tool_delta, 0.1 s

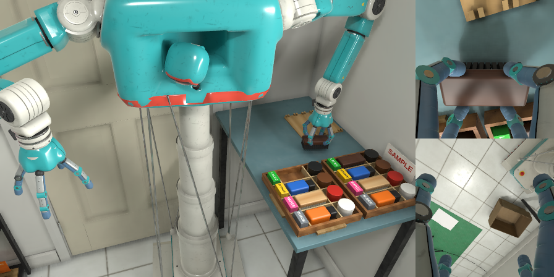R -330 536 528, 0 100 0, 99 0 13, 126, tips 0 -73 123, 72 0 123, 0 72 123, -72 0 123. L 412 805 1050, 0 100 0, 68 0 73, 59, tips 0 37 123, 37 0 123, 0 -36 123, -37 0 123. Base. Camera 864, 0 61 79, 100 0 0

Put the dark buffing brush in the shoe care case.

R500500500t500500500i500500500m500500500r500500500 L497481467500500497486t500485496i476500492m500522493r523500493 B500500500
